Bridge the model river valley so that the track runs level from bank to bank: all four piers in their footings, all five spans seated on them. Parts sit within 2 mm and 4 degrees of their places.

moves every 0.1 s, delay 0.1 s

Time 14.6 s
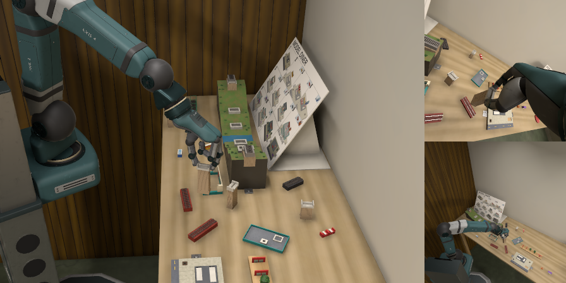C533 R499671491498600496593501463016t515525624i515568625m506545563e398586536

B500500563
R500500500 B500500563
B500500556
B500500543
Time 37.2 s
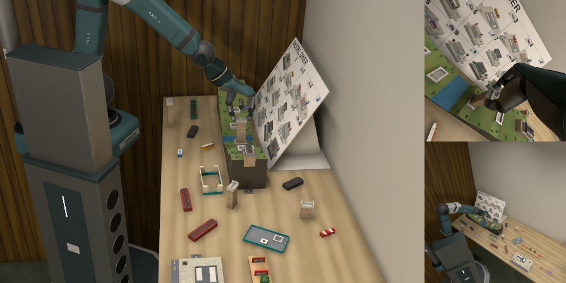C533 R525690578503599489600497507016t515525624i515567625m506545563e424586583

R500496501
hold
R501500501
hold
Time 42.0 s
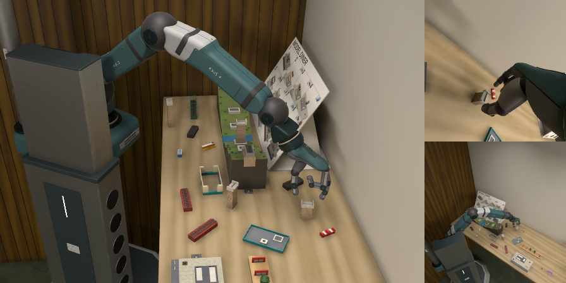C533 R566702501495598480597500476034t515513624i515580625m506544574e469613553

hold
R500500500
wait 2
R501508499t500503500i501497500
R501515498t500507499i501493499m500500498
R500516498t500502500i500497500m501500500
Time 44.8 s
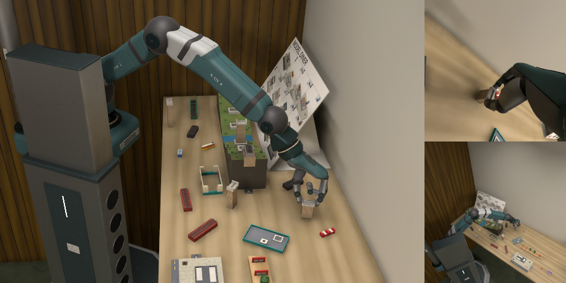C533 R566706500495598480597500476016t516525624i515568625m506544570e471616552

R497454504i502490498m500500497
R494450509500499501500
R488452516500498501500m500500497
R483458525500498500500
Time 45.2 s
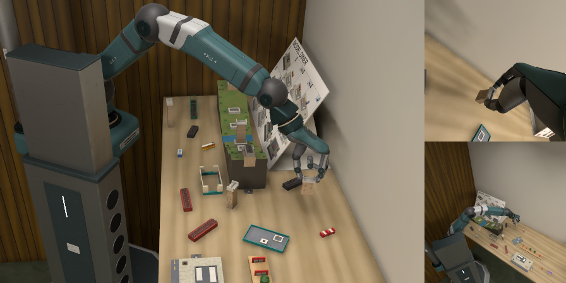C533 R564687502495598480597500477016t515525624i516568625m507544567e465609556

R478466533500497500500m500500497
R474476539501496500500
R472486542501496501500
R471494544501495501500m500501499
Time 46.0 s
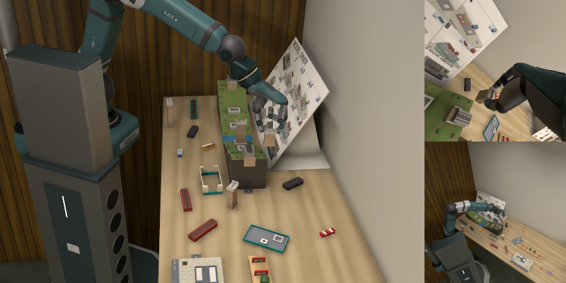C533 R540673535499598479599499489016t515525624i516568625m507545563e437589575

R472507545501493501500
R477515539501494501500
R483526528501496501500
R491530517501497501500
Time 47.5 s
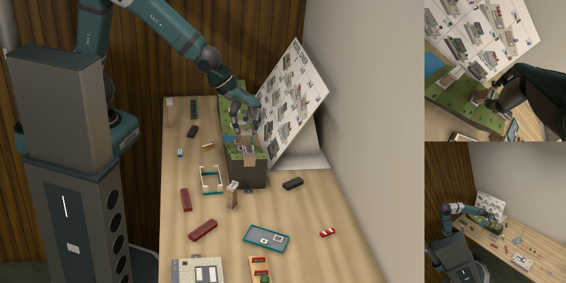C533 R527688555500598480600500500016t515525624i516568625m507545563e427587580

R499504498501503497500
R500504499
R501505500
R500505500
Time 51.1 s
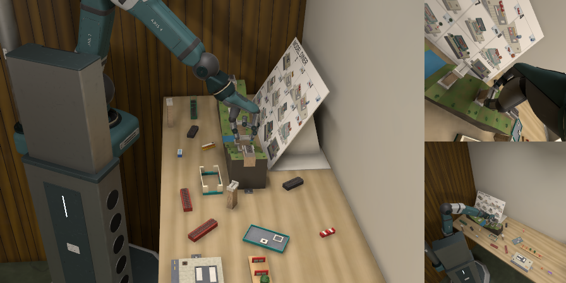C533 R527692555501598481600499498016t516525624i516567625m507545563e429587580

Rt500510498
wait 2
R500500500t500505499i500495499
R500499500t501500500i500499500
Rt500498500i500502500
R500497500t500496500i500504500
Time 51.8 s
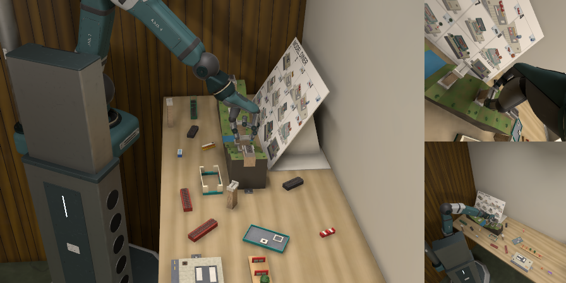C533 R527692555501598481600499498017t516524624i515568626m507545563e429587580

R501488500t500490500i500511500m500499503
R502477499501501500500t500489500i500512500m500500506
R509473492503506499500t500493500i500508500m500500506
R517476483506511498500t499497500m500500506
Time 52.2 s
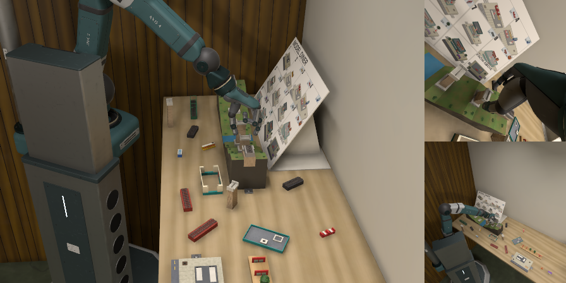C533 R527687555501598482600499498030t516516625i515577626m507544566e426587581

R522487478508514498500m500499505
R523496477508515498500m500499504
R522499475508515497500
R522499475508515497500t500501500
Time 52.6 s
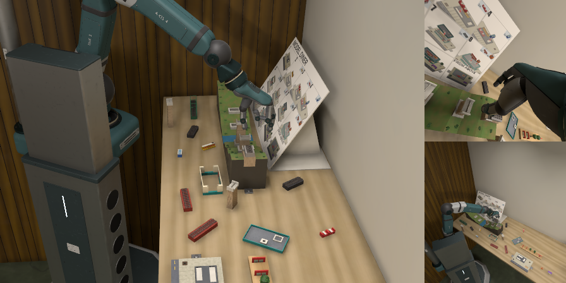C533 R536680548501600492598498478034t515513625i515580626m507543573e432588578

R523501475508515496500m500500501
R524505475508515496500
R525512475509515496500
R526521478509514496500
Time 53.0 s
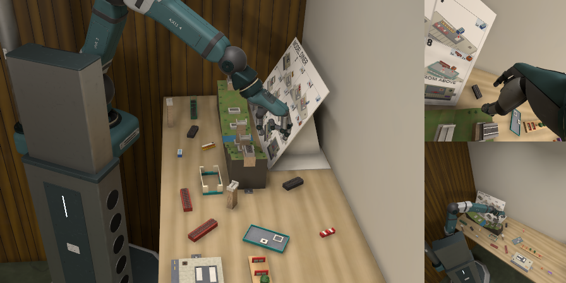C533 R546681538505600505590498456034t515513625i515580626m507543574e442591573

R524534484507511497500
R520543490505508497500
R515544497
R509541501501501498500
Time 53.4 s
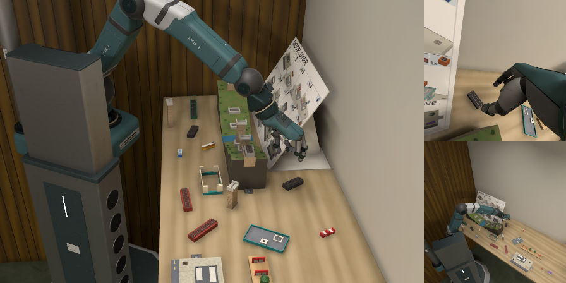C533 R557694531510598515581500441033t515513625i515580626m507543574e456599567

R504533503
R502524503
R500513502
hold
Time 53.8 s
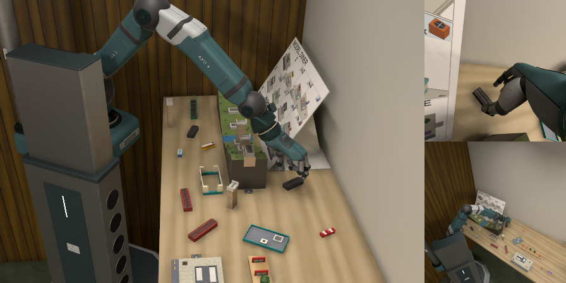C533 R560709532512598516580500440033t515513625i515580626m507543574e463604564

hold
hold
hold
R503509501t500501500i500499500
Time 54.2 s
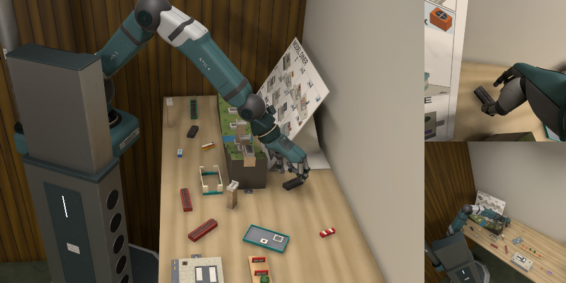C533 R560710532512598516580500441033t515513625i515580626m507543574e464605564

R506518501t500506499i500494499m500500499
R506519501t500501500i500499500m499500500
R503514502500500500500t500505500i500495500m500500499
Rt500501500i500499500m500500501
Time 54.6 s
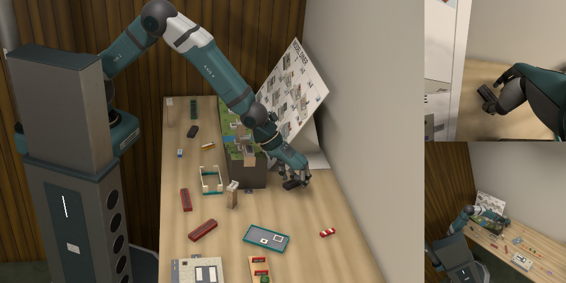C533 R562717533512598516581500441029t515516624i515577625m506543574e467608563

R500502501500500500500t500503500i500496500m500501500
Rt500501500i499500500m500500501
hold
Rt500499500i500501500
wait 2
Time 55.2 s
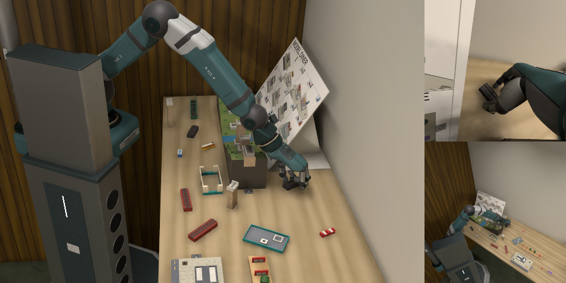C533 R562718533512598516581500441027t515518624i515575625m506543575e468609563

Rt500505500i500495500
hold
Ri500495500
Rt500504500i500495500
Rt500504500i500495500
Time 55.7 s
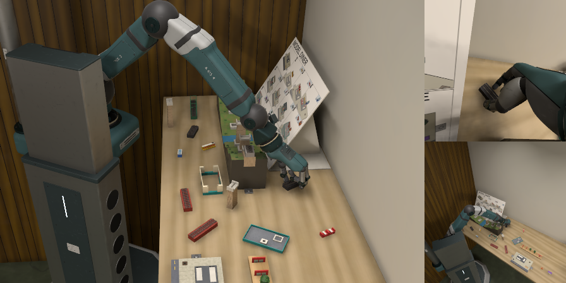C533 R562718533512598516581500441020t515522624i515571625m506543575e468609563

Rt500504500i500495500
Rt500504500i500495500
Rt500504500i500495500
Rt499500500i500499500
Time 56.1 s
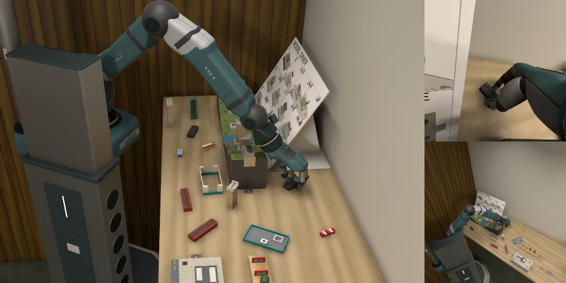C533 R562718533512598516581500441013t516526625i515565626m506543575e468609563

Rt500504499i501496499m500500499
Rt500508498i501492498m500500497
Rt501511497i501490497
Rm500500497
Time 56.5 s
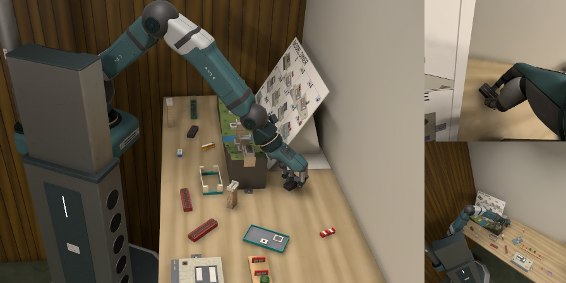C533 R562718533512598516581500441011t515527624i516564626m506543573e468609563

Rt501511498i501489497m500500497
R500499500m500500497
R500498500m500500497
R501492500t502511497m500500497
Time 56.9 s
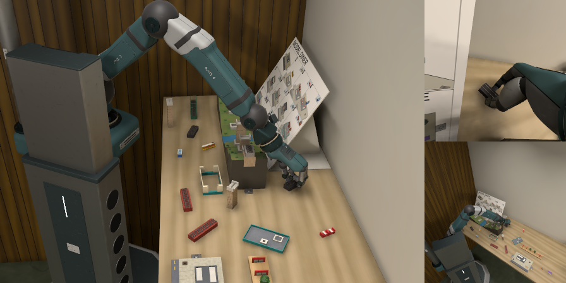C533 R562717533512598516581500441010t515528624i515563625m506543569e468609563

R501482500
R500470500m500500497
R500458500
R500452500m500500497
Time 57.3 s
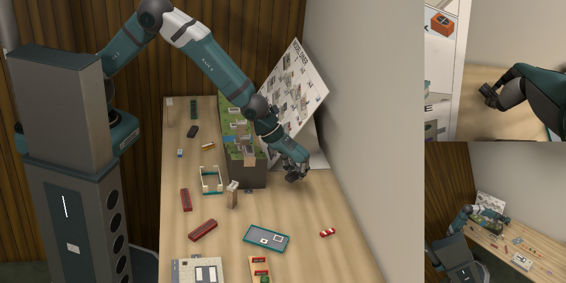C533 R562708533512598516581500441010t515528624i515563625m507544566e465606564

R499450501
R499449502
R499449504500499500500m500501499
R499451509500498501500
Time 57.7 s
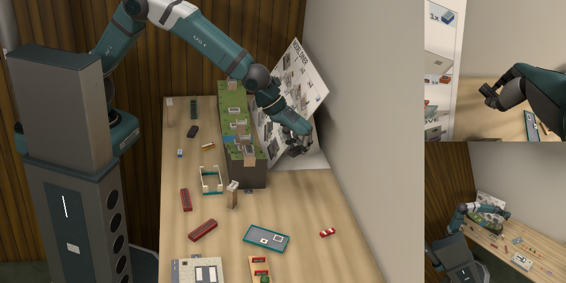C533 R562686533512598516581500441010t515528624i515563625m507544564e456599568

R497453515500497501500
R494460523499495501500
R490471533499493501500
R488483542499491501500
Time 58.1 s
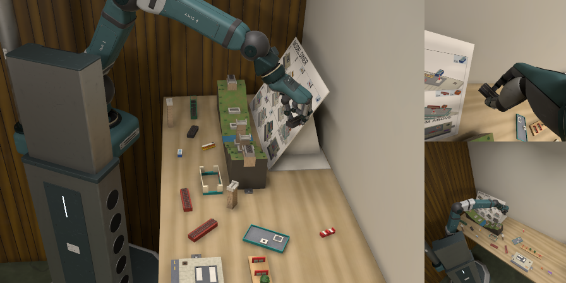C533 R560667541510598516584500446011t515528624i515563625m507545563e448594572

R486493545499490502500
R488504538499491502500
R492515526499494501500
R496516515500497501500
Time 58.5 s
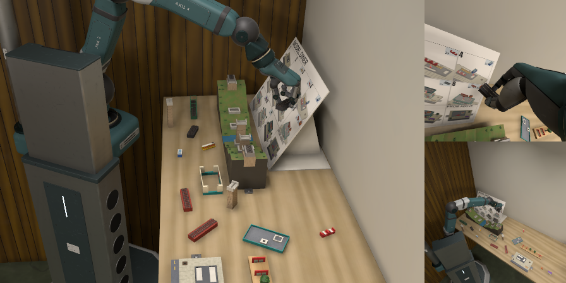C533 R554666557507599515590500457011t515528624i515563625m507545563e440590578

R499509507
hold
hold
hold
R500500500
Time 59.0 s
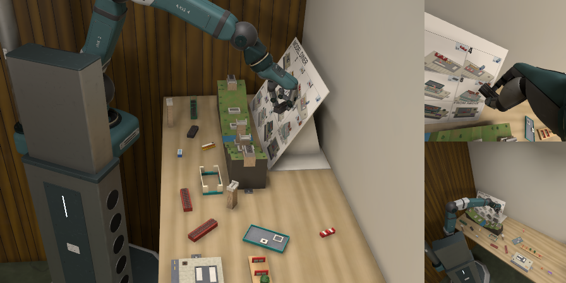C533 R553669560506599515591501459011t515528624i515563625m507545563e440590578

hold
B496500502
B488500506
B478500511
B470500515
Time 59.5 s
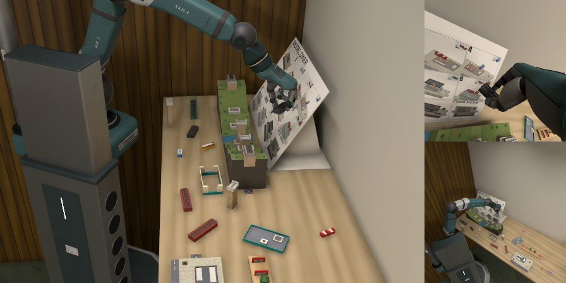C533 R552670559505599515592501460011t515528624i515563625m507545563e439590576

B462499519
B455499524
R500500500 B449499526
B443499528
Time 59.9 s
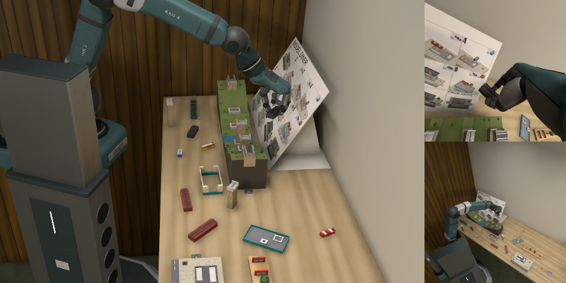C533 R546670551505599515594501466011t515528624i515563625m507545563e433590564

B438498531
B434498534
B432498534
B430498535
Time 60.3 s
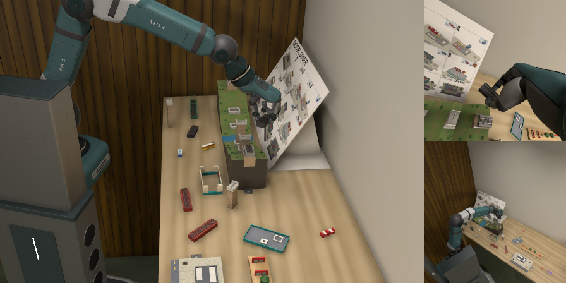C533 R538670539503599516597501475011t515528624i515563625m507545563e425590541

B430498536
B431498535
B432498534
R500500501 B435498533
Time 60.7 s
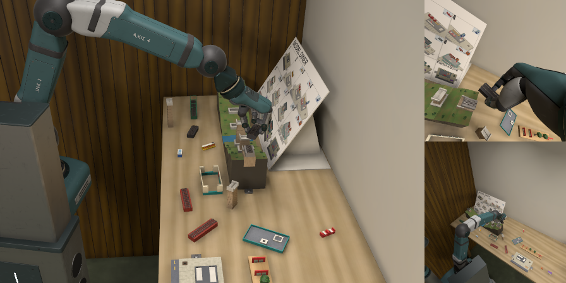C533 R530670525501599516599501485011t515528624i515563625m507545563e417590515

B440498530
B445498527
B451498524
B458499520
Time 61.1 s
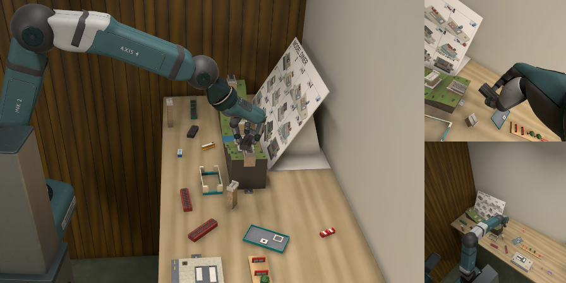C533 R525669512500599516600501494011t515528624i515563625m507545563e413590491

R500500500 B465499516
B473499513
R500500500 B482499509
B491499503
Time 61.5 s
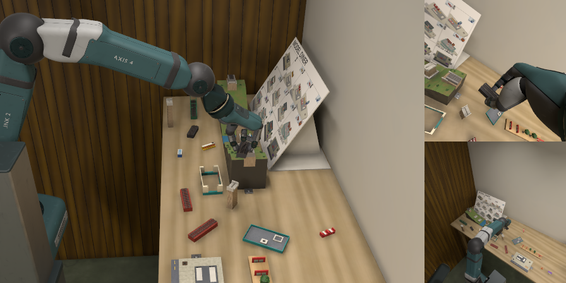C533 R523669504499599516600501499011t515528624i515563625m507545563e412590477

hold
hold
hold
hold
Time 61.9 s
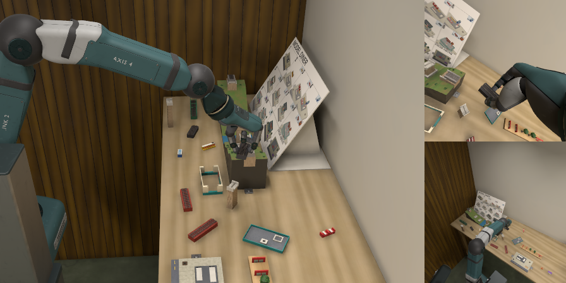C533 R523670503499599516600501499011t515528624i515563625m507545563e412590474

R502503513500497500500 B500500500
R504506528499494500500
R506509538499491499500
R506510544499490499500
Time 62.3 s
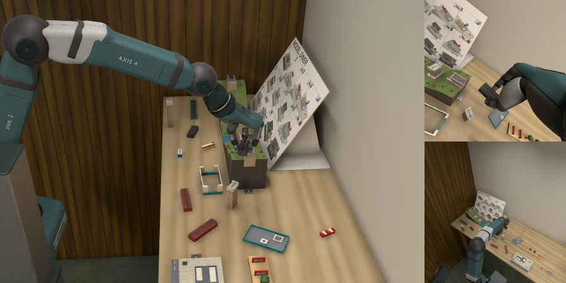C533 R524671511498599515600501505011t515528624i515563625m507545563e414591476

R505510548499490499500
R505511549500491499500
R506510549500491499500
R505509546499491499500
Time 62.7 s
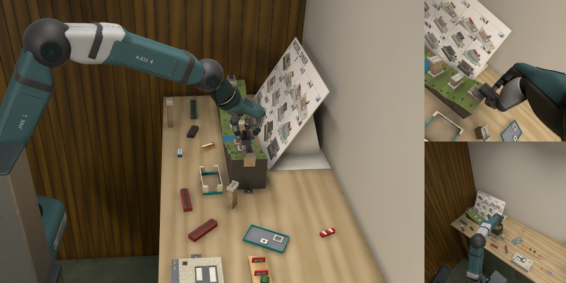C533 R526676531497599513598500520011t515528624i515563625m507545563e421595482

R504512539499493499500
R502515530500495499500
R501516519500497499500
R500515510
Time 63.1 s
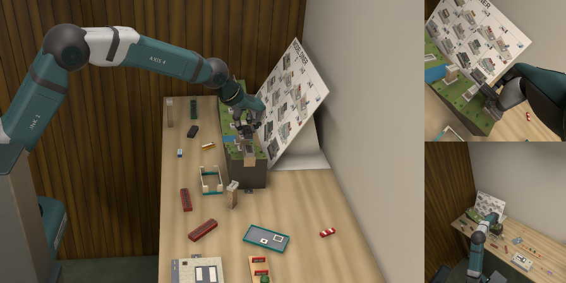C533 R528682545497599512595500530011t515528624i515563625m507545563e428600490

R499511504
R499506501500500500500
hold
hold
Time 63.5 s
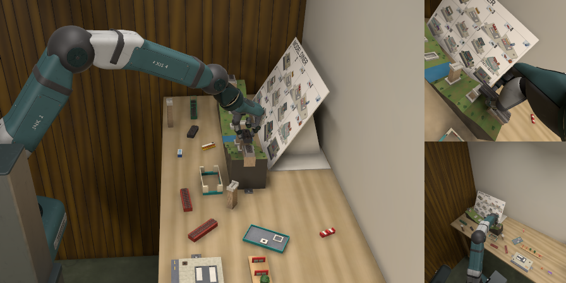C533 R527686547497599512595499531011t515528624i515563625m507545563e430601491

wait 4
R501502499
R501504498
R501504499
R500504500
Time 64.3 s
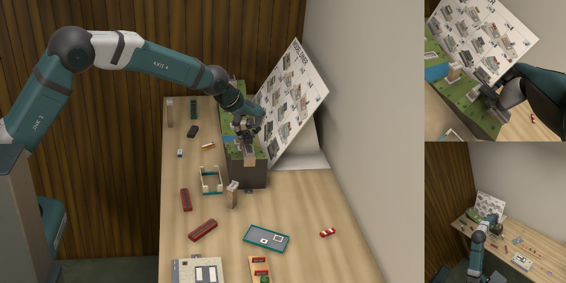C533 R528686547497599512595499530011t515528624i515563625m507545563e430602491

R500504500
R500505500
R500505500
R500504500
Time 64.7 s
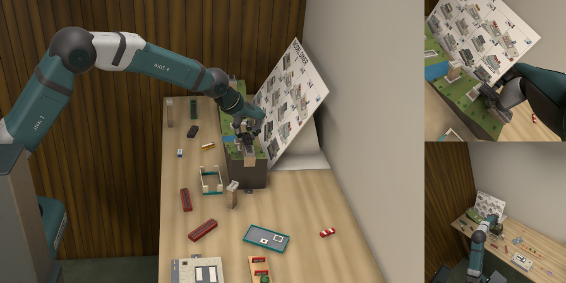C533 R528688547497599512595499530011t515528624i515563625m507545563e431602492

hold
hold
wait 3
R500501500
R499502499501500499500
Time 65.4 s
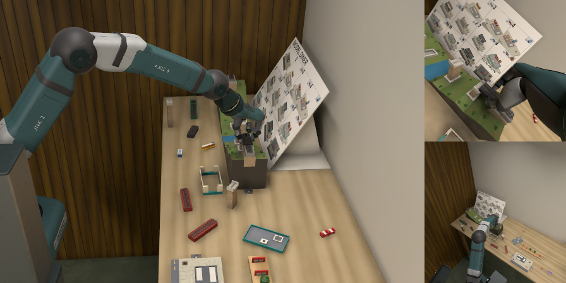C533 R528689547497599512595499530011t516528624i515563625m507545563e431602492

R499503499
R499502500501501499500
R500501500
R500501500500500500500
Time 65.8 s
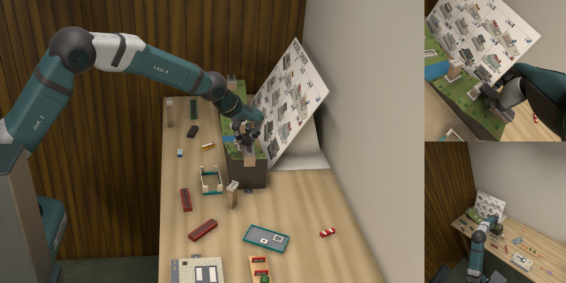C533 R528690547499599513595497530011t516529624i515563625m507545563e430602491

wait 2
R500500500t500506499i501493498
R500499500t500501500i500498500
Rt500498500i500502500
R500497499t500497500i500504500
R498487496t500494500i500508500m500500501
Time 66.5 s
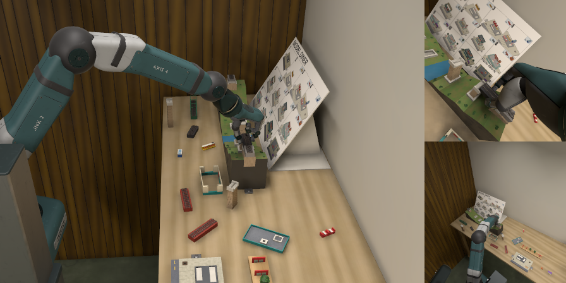C533 R528689547498599513595498530013t516527624i515565626m507545563e430602491

R493479491501502500500t500485500i500516500m500500504
R479483479502504501500t500488500i500513500m500500506
R467493468503507501500t500492500m500500506
R462498463503508501500m500500506
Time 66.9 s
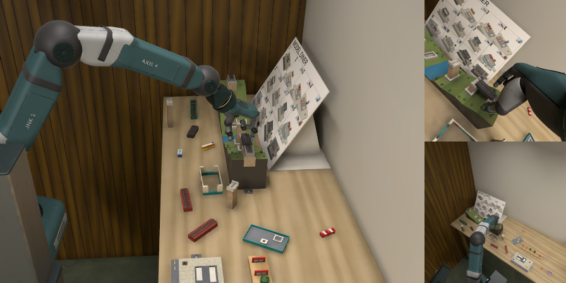C533 R522683540499599515597498525033t515514624i515580626m507544568e425597488

R462499461503508502500m500499505
R463500461503509502500
R462501461503509502500
R461506462503509501500
